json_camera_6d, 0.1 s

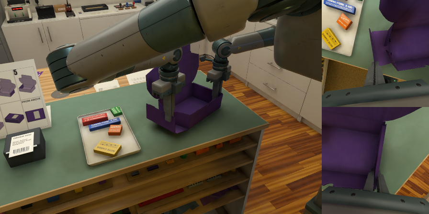R 260 -29 1186, 1 85 53, 68 -40 62, 10. L 32 40 951, 3 84 54, 68 -41 61, 2. Base. Camera 662, -3 -84 -55
{"right": {"position": [0.260, -0.029, 1.186], "rotation": [-0.733, -0.356, 0.579, 0.680, -0.396, 0.617], "gripper": 0.010}, "left": {"position": [0.032, 0.040, 0.951], "rotation": [-0.736, -0.347, 0.581, 0.677, -0.409, 0.612], "gripper": 0.002}, "base": [0.000, 0.000, 0.000]}

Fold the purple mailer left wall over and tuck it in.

{"right": {"position": [0.260, -0.023, 1.188], "rotation": [-0.733, -0.354, 0.581, 0.679, -0.425, 0.599], "gripper": 0.000}, "left": {"position": [0.046, 0.010, 0.953], "rotation": [-0.735, -0.350, 0.580, 0.677, -0.423, 0.603], "gripper": 0.000}, "base": [0.000, 0.000, 0.000]}
